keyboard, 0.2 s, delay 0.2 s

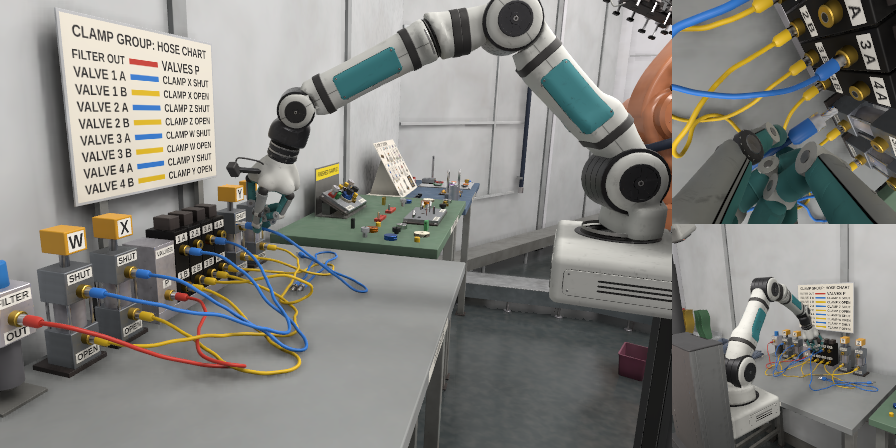R -155 228 1025, -32 93 18, 26 -9 96, 16, tips 0 -10 149, -20 6 93, 17 23 147, -4 9 147, 12 4 124. Base. Camera 393, 0 22 98, 100 -1 0

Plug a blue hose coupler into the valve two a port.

> a8 f3 s13 k1 e1 x15
